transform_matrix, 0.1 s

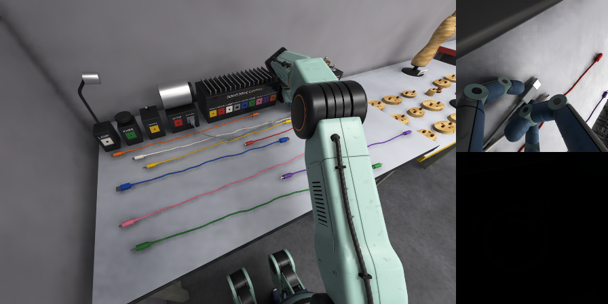R 587 -361 18, -8 -61 -79, -79 -44 43, 28, tips 0 -21 140, -18 -10 95, -21 12 146. Base. Camera 89 181 466, 62 -24 -75, -37 -93 0
matrix: 0.609 -0.789 -0.084 0.587 -0.658 -0.444 -0.608 -0.361 0.443 0.425 -0.789 0.018; gripper: 0.028; thumb: 0.000 -0.021 0.140; index: -0.018 -0.010 0.095; middle: -0.021 0.012 0.146
base: 0.000 0.000 0.000

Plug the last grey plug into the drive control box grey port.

matrix: 0.609 -0.789 -0.083 0.586 -0.659 -0.445 -0.606 -0.356 0.442 0.424 -0.791 0.018; gripper: 0.030; middle: -0.023 0.012 0.146
